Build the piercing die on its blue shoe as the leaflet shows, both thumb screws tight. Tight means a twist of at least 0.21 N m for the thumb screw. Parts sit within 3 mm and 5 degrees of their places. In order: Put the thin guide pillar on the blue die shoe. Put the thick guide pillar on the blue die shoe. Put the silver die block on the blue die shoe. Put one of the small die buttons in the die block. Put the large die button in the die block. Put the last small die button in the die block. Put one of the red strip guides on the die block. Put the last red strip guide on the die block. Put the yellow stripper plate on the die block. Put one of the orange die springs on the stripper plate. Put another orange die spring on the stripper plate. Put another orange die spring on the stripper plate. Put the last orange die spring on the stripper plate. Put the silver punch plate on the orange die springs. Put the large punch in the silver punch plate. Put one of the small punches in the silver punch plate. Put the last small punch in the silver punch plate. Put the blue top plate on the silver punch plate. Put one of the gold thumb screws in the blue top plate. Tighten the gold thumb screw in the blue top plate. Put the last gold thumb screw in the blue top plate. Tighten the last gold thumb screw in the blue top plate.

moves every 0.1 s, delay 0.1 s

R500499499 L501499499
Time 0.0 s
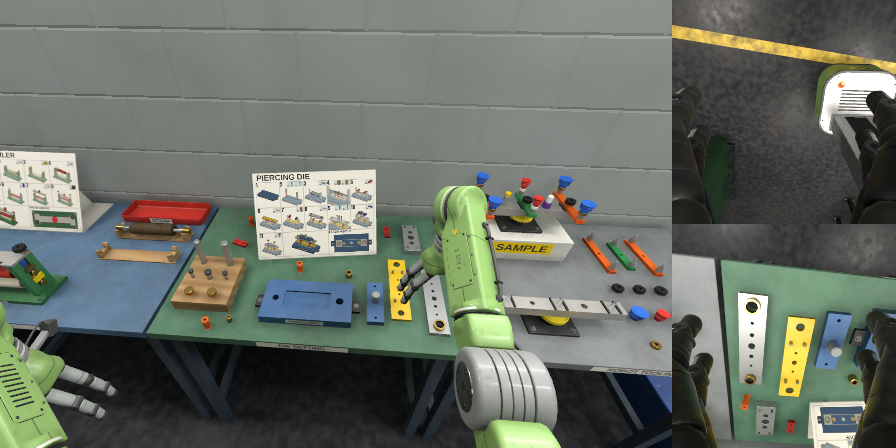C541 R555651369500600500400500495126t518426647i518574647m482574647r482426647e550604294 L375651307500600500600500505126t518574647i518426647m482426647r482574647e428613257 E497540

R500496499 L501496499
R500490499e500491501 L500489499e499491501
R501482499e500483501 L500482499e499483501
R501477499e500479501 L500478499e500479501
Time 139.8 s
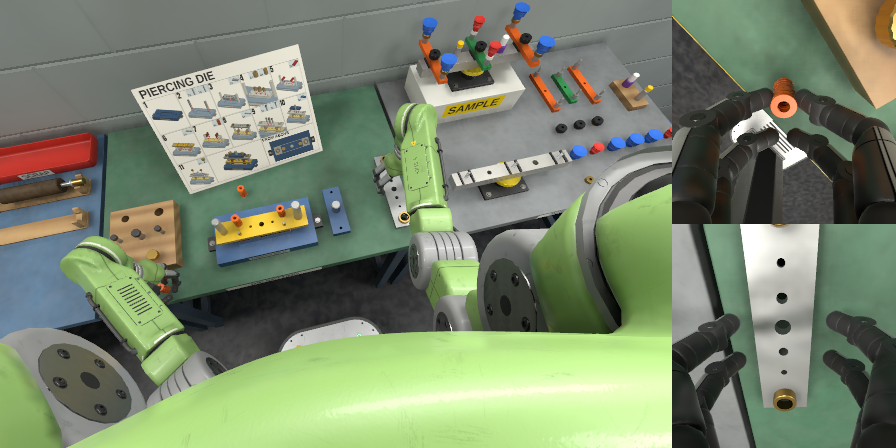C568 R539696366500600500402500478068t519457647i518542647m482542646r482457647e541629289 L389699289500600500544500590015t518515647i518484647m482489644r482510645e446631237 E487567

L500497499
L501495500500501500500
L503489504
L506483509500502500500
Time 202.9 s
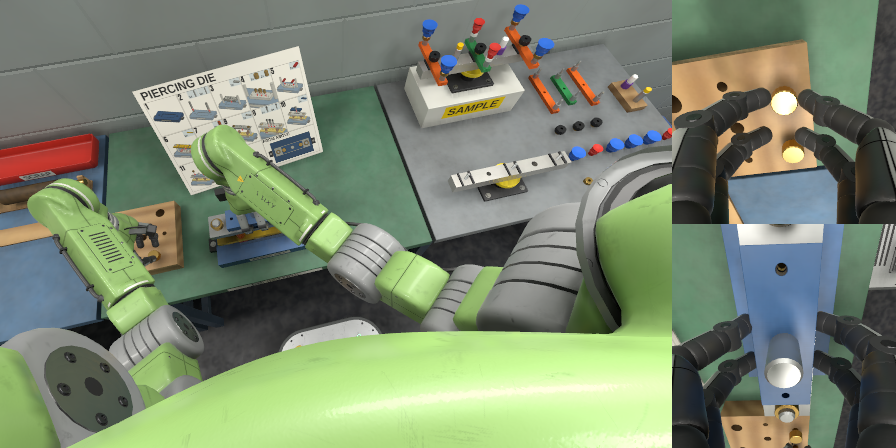C568 R448675331500600500523500403044t518470646i518530646m482530646r482470646e509620285 L379686311500600500506500400021t518518646i518482647m482482646r482518646e431627253 E487567

hold
hold
R501499499t500512497i500482495m500483495r500518495 L501506499
Rt500501500i500499500m500499500r500501500 L501513499500499500500
Rt500499500i500501500m500501500r500499500 L501517499
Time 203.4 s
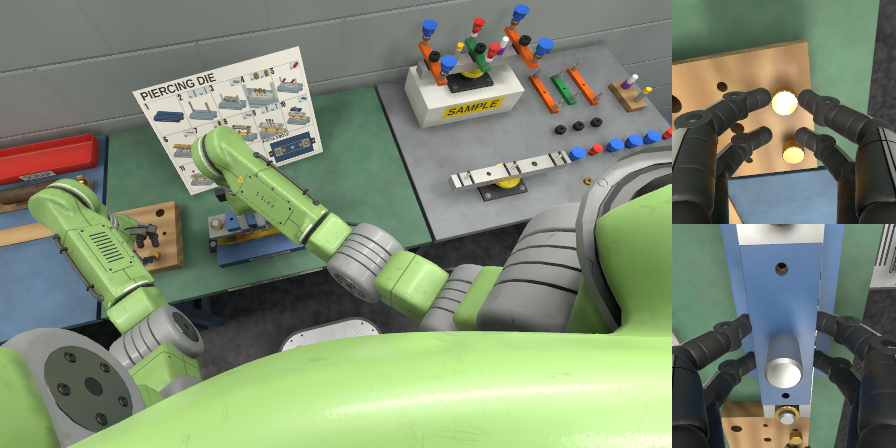C568 R447676332499600500523500403045t518470646i518530647m482531646r482470646e509620285 L379688311500600499506499400021t518518646i518482647m482482646r482518646e431628254 E487567

Rt500498500i500501500m500501500r500499500 L500515499501500500500t500498500i500503500m500502500r500498500
Rt500498500i500501500m500501500r500499500 L501511499t500496500i500505500m500504500r500495500
Rt500498500i500502500m500502500r500498500 L501505499t500496500i500505500m500504500
Rt500494500i500507500m500506500r500493500 Lt500496500i500505500m500504500r500495500
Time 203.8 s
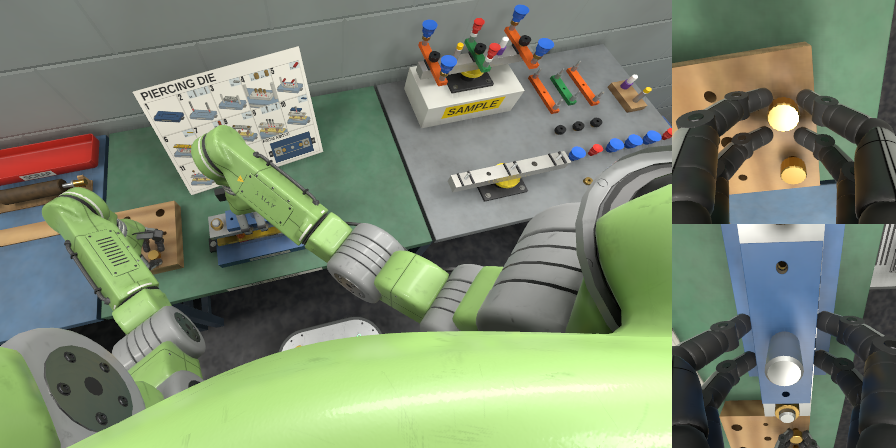C568 R447675332499600500523500403050t518467646i518533647m482533647r482468647e509620285 L379694311500600500507500400015t518515646i518485647m482485646r482515647e431629254 E487567

R502498499t500495500i500506500r500494500 Lt500496500i500505500m500504500r500495500
R503489499 Lt500496500i500501500m500504500r500495500
R504479499i500501500 Lt500501500i500499500m500505500r500495500
R509474501500502500500 Lm500505500r500495500
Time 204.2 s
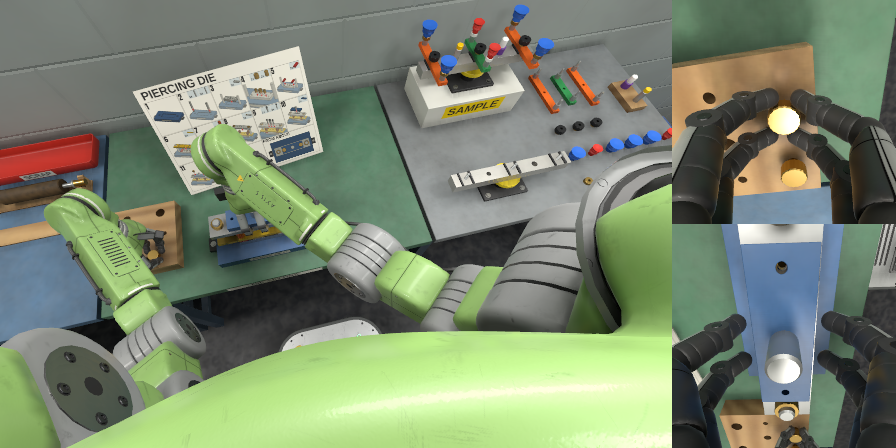C568 R448672332499600500523501403060t518462646i518538647m482538647r482462647e510618285 L379694311500600500507500400008t518511647i518488647m482489646r482510647e431629253 E487567

R516475503499504500500 Lm500505500r500495500
R528482505499507500500 Lm500505500
R539490508500510499500 Lt500496499i500507498m500504498r500495498
R548495510500513499500 Lt500494498i500510497m500507496r500492496
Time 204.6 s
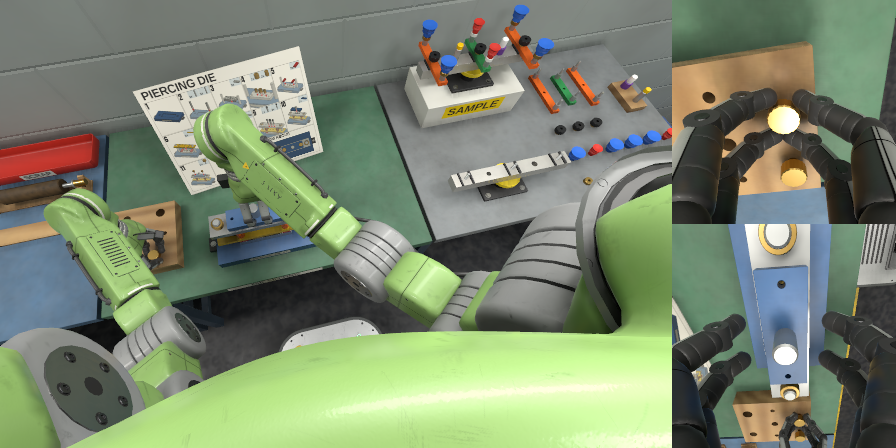C568 R456663334499600500516500401061t518462646i518538647m482538647r482462647e516617284 L379694311500600500507500400011t518514646i518487647m482493647r482507647e432629254 E487567

R553497512500514499500 Lt500493498i500510496m500508496r500491495
R555498512500514499500 L501497500t500494498i500509496m500509496r500490495
R555498512499515499500 L501494500t500494498i500510496m500511495r500489495
R555498512499515499500 L501487499
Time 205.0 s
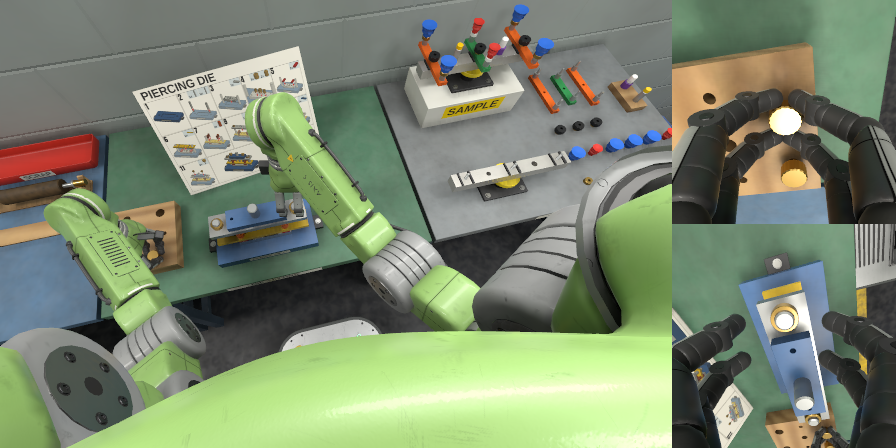C568 R478662339499600501496501400061t518462646i518538647m482538647r482462647e527619280 L379694311500600500507500400003t519510646i518491646m482493646r482505646e431629254 E487567

R555499512500515499500 L501480499t500493497i500510495m500512494r500488494
R555499511500514499500 L503471500i500510496r500487494
R555498511500515499500 L508465502t499492497i500511495m500514494r500485493
R555498511500515499500 L516466504t499492496i500513494m500515493r500484492
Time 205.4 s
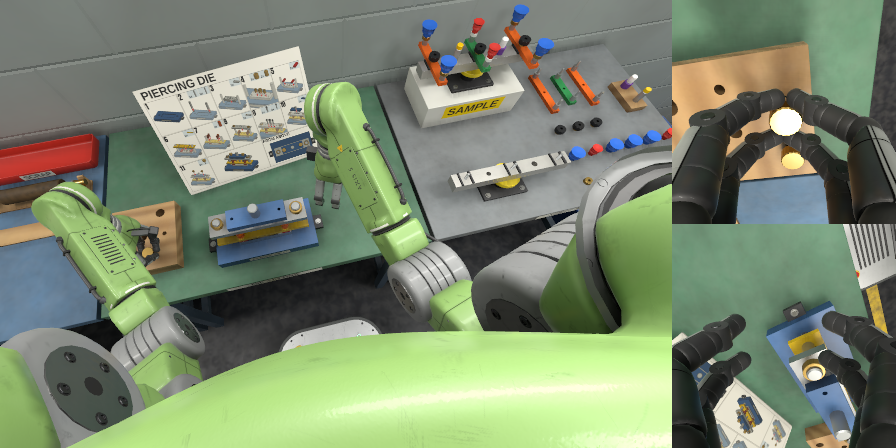C568 R500661344498600500474500403061t518462646i518538647m482538647r482462647e535619277 L380684311500600501507501400000t519509645i518493645m482494646r482505646e432626253 E487567

R555499512500514498500 L525470507t499492496m500516492r500483491
R550500510500513498500 L535474510i500513494
R542501508500511499500 L541476512
R531503506500508499500 L544477513
